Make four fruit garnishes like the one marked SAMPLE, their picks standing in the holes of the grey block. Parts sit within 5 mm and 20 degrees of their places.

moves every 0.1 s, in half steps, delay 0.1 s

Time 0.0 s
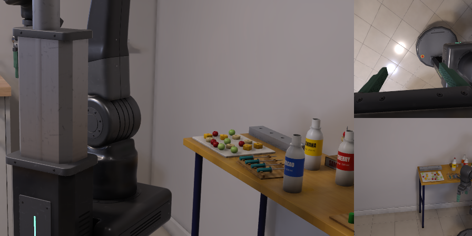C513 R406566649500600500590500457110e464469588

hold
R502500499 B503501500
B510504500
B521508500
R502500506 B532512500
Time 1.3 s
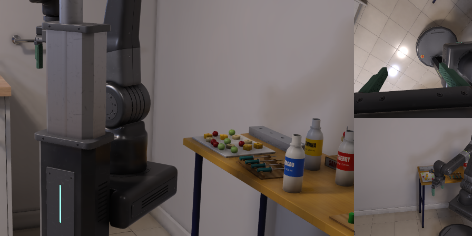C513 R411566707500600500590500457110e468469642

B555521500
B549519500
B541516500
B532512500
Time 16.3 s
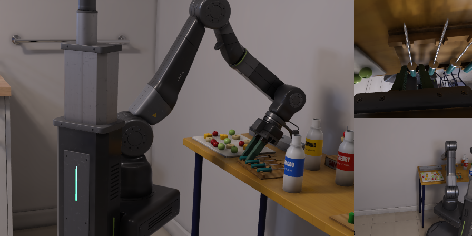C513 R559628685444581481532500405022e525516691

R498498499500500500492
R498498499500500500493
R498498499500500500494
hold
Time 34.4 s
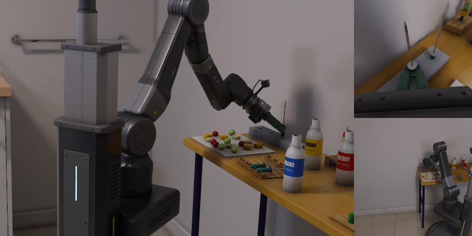C513 R598618743578559478473500404011e509516714

R501502498
R498504499
R498504499
R498504499
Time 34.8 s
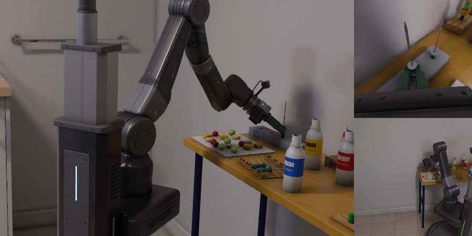C513 R598619743578559478473500404011e510516714

R498504499
R498506499
R498506499
R498506499
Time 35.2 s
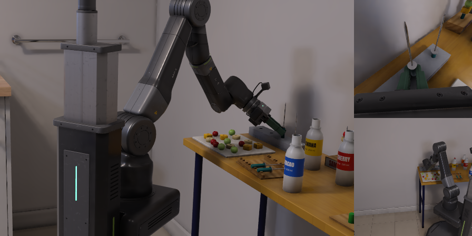C513 R598620743578559478473500404011e511517715

R498504499
R498502499
hold
R498500499
hold
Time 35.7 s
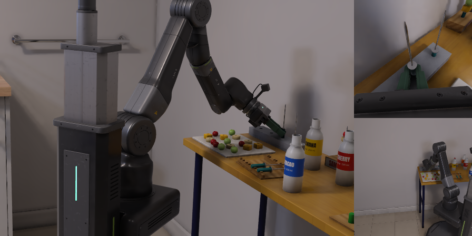C513 R598621743578559478473500404011e511517715

hold
R498498499500500500517
hold
hold
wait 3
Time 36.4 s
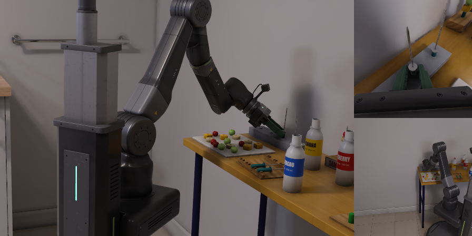C513 R598621743578559478473500404028e511517715

hold
hold
R486490503
R474480507
R463472510
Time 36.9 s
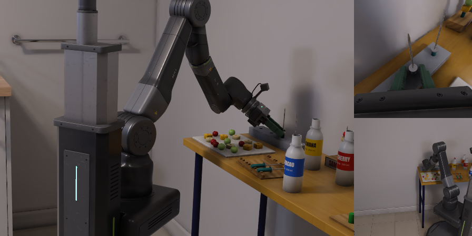C513 R596619744578559478473500404028e509516715

R458470507502500501500
R460472496502496511500
R463476484503494521500
R466480476503492528500
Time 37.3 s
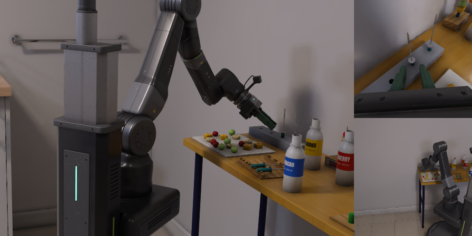C513 R588614743574565481475499403028e501511709

R466484471504492531500
R468484465504492531500
R469484459504492531500
R471484456504492531500
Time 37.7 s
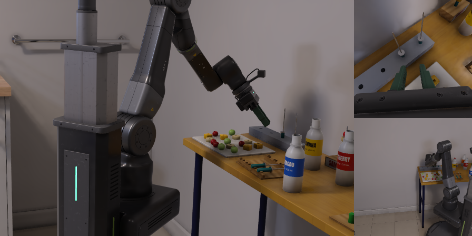C513 R581611736558580487482497402028e493505699

R472486454504492531503
R472486451504492531500
R474488448503492533500
R475488446503492533496
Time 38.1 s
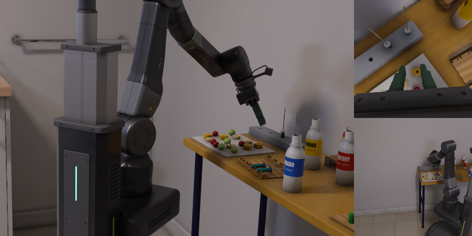C513 R575608724536593494490497401031e488502690

R478490446503492533500
R479492447502492530500
R482494446502492530505
R483496449504492531500
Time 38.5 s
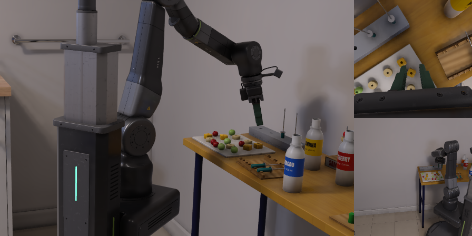C513 R571606714518598498496498400026e488501685

R484498450503490533500
R489500446500488531500
R493504441496488528500
R497506434493488529500
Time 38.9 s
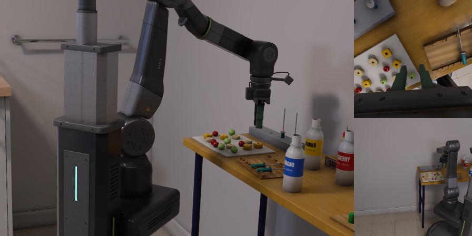C513 R569606703496600499504499400026e493502684

R503510428493486529500
R506514423493486529500
R507518422493486529500
R506520423493486529500
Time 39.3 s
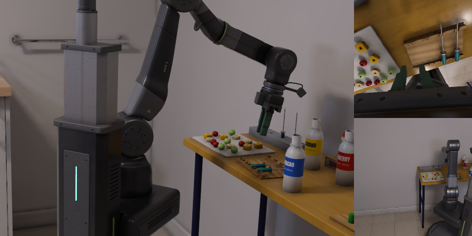C513 R570609687475597494515497401026e505506683

R506520428495486527503
R501522434495486527500
R499524442493486529500
R495524452493486529500
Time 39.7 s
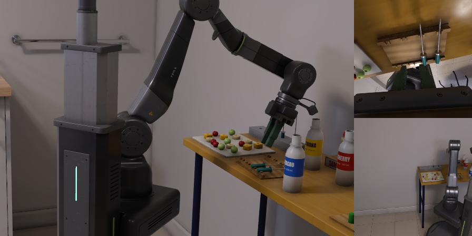C513 R571614673456589487525498403029e519512682

R489524462495488527496
R483526475497492519500
R481530485498494511500
R478534491498498503506
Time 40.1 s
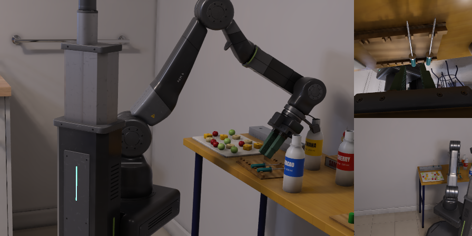C513 R568620667444581481532500405029e527517682

R478536493
R484528495
R489518498
R494510498
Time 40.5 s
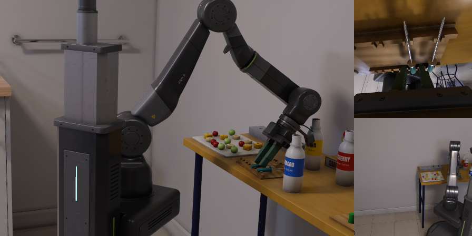C513 R565626666444581481532500405025e529518682

R496506500
R496504500
hold
hold
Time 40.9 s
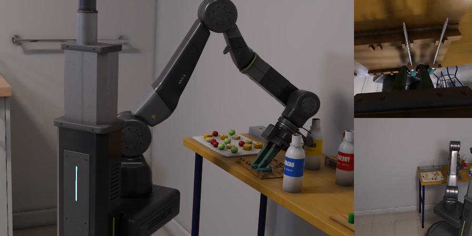C513 R565628666444581481532500405025e529518682

hold
R500498500500498500492
hold
hold
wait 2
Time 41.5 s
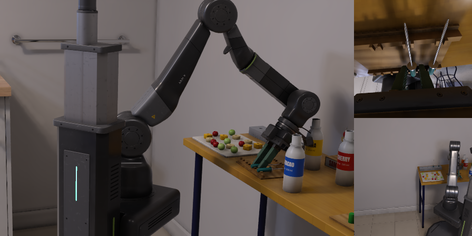C513 R565628666444581481533500405017e529518682

R497500501500502500493
hold
R497498501501500498495
hold
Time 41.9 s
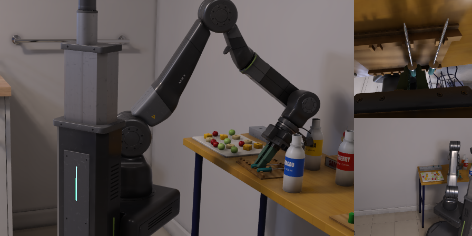C513 R565628666444581481532500405011e529518682

R498500499500500500500
hold
hold
hold
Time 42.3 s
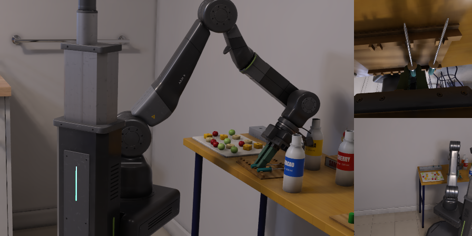C513 R565628666444581481532500405011e529518682

R497486501
R497474501
R497464501
R499460502499500497500
